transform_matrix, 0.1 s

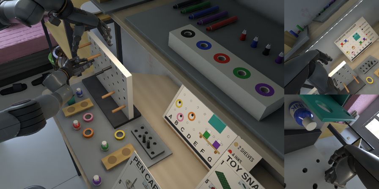R 656 240 141, 99 16 -1, -15 93 -34, 27, tips 17 25 123, 25 69 124, 6 68 124, -13 40 66. L 631 -37 432, 0 0 -100, -100 0 0, 96, tips 17 13 122, 29 -106 123, 6 -107 125, -18 -107 121. Camera 476 -727 921, 30 62 -73, 90 -44 0
right matrix: 0.045 -0.152 0.987 0.656 -0.339 0.927 0.159 0.240 -0.940 -0.342 -0.010 0.141; gripper: 0.027; thumb: 0.017 0.025 0.123; index: 0.025 0.069 0.124; middle: 0.006 0.068 0.124; ring: -0.013 0.040 0.066
left matrix: 0.001 -1.000 -0.001 0.631 -1.000 -0.001 0.000 -0.037 0.000 0.001 -1.000 0.432; gripper: 0.096; thumb: 0.017 0.013 0.122; index: 0.029 -0.106 0.123; middle: 0.006 -0.107 0.125; ring: -0.018 -0.107 0.121

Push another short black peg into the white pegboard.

right matrix: 0.037 -0.148 0.988 0.635 -0.333 0.931 0.152 0.235 -0.942 -0.335 -0.015 0.142; ring: -0.013 0.040 0.067
left matrix: 0.000 -1.000 0.000 0.630 -1.000 0.000 0.000 -0.038 0.000 0.000 -1.000 0.432
